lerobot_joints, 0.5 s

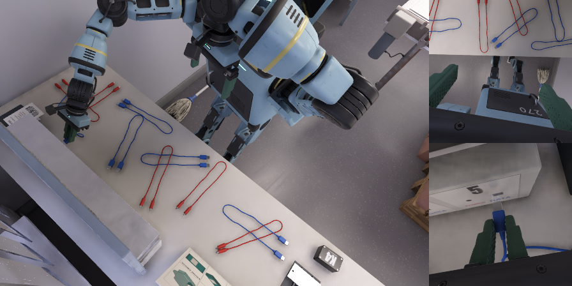R joints 108 28 -123 72 -99 36 -137, 670 -213 61, 51 11 -85, 22 -98 0, 15. L joints 159 29 -98 92 -41 107 -113, 341 133 519, 0 0 -100, 0 -100 0, 110. Torso joints 489. Base. Camera 685 452 1008, -42 -30 -86, -76 63 15
{"right_j1.pos": 108.3, "right_j2.pos": 28.3, "right_j3.pos": -122.8, "right_j4.pos": 72.1, "right_j5.pos": -99.2, "right_j6.pos": 35.6, "right_j7.pos": -137.4, "right_grip.pos": 14, "left_j1.pos": 158.8, "left_j2.pos": 29.3, "left_j3.pos": -98.1, "left_j4.pos": 91.8, "left_j5.pos": -41.3, "left_j6.pos": 106.9, "left_j7.pos": -113.4, "left_grip.pos": 100, "t1.pos": 489.3, "forward.pos": 0.0, "left.pos": 0.0, "turn_left.pos": 0.0}

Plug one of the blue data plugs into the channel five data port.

{"right_j1.pos": 106.9, "right_j2.pos": 27.4, "right_j3.pos": -121.5, "right_j4.pos": 68.2, "right_j5.pos": -96.3, "right_j6.pos": 35.1, "right_j7.pos": -142.1, "right_grip.pos": 0, "left_j1.pos": 158.8, "left_j2.pos": 29.3, "left_j3.pos": -98.1, "left_j4.pos": 91.8, "left_j5.pos": -41.3, "left_j6.pos": 106.9, "left_j7.pos": -113.4, "left_grip.pos": 100, "t1.pos": 489.3, "forward.pos": -0.1, "left.pos": -0.1, "turn_left.pos": 0.0}
